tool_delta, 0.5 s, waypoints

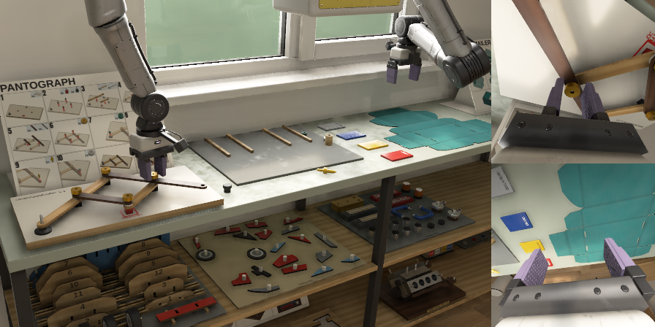R 548 411 1808, 0 100 0, 87 0 50, 94. L -220 529 1224, 0 100 0, -73 0 -68, 32. Base. Camera 600, 1 38 93, 100 -2 0

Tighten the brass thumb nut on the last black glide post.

R500500500500500500500 L501499500500500433468 B500500500
